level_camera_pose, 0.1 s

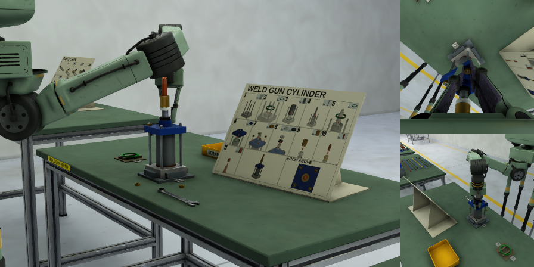R -95 237 1711, -2 99 -14, 100 2 -2, 13. Base. Camera 408, 0 17 99, 100 0 0
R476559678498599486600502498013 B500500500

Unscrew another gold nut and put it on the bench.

R476559678498599485587509549010
